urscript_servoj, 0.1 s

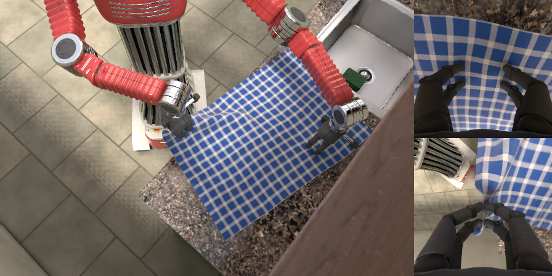R joints 83 -7 -79 58 78 -99 25, 527 101 996, -6 -5 -100, 77 64 -8, 0, tips 18 -5 144, 18 8 145, -18 7 145, -18 -8 146. L joints 70 44 -47 31 -121 90 -72, 588 603 925, 0 0 -100, 60 -80 0, 71, tips 18 43 146, 18 -44 147, -18 -43 147, -18 43 146. Torso joints 491. Camera 950 166 1990, -35 3 -93, 8 100 0
servoj([1.4445, -0.1264, -1.3824, 1.0201, 1.3617, -1.7318, 0.4293]) # right
rq_move(255) # right
set_thumb([0.018, -0.005, 0.144]) # right
set_index([0.018, 0.008, 0.145]) # right
set_middle([-0.018, 0.007, 0.145]) # right
set_ring([-0.018, -0.008, 0.146]) # right
servoj([1.2232, 0.7672, -0.8192, 0.5405, -2.1181, 1.5703, -1.2600]) # left
rq_move(111) # left
set_thumb([0.018, 0.043, 0.146]) # left
set_index([0.018, -0.044, 0.147]) # left
set_middle([-0.018, -0.043, 0.147]) # left
set_ring([-0.018, 0.043, 0.146]) # left
set_torso([0.491])

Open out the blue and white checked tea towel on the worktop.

servoj([1.4445, -0.1277, -1.3827, 1.0175, 1.3615, -1.7316, 0.4277]) # right
set_thumb([0.019, 0.015, 0.133]) # right
set_index([0.018, -0.023, 0.126]) # right
set_middle([-0.018, -0.023, 0.126]) # right
set_ring([-0.018, 0.024, 0.125]) # right
servoj([1.2242, 0.7653, -0.8200, 0.5331, -2.1183, 1.5666, -1.2644]) # left
rq_move(113) # left
set_index([0.018, -0.043, 0.147]) # left
set_ring([-0.018, 0.042, 0.147]) # left
